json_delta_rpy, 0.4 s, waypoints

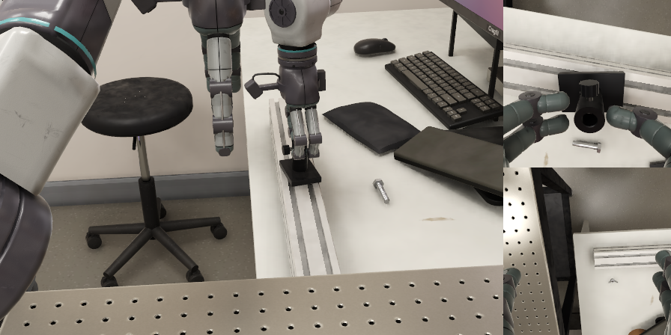R 573 -158 331, 0 0 -100, 0 100 0, 126, tips 0 -75 146, 12 74 147, -12 74 147. L 683 162 103, 2 -6 -100, -11 99 -6, 31, tips 0 25 129, 12 -23 130, -12 -23 131. Camera 588 -795 615, 1 87 -49, 100 -4 -4

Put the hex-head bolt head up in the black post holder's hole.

{"right": {"position": {"x": 0.6, "y": -0.8, "z": 0.0}}, "left": {"position": {"x": 13.9, "y": 1.9, "z": 42.5}, "rotation": {"roll": 0.2, "pitch": -0.4, "yaw": -9.0}, "thumb": {"thumb_x": 0.0, "thumb_y": -0.3, "thumb_z": 0.0}, "index": {"index_x": 0.0, "index_y": -0.3, "index_z": 0.8}, "middle": {"middle_x": 0.0, "middle_y": 0.7, "middle_z": -0.1}}}
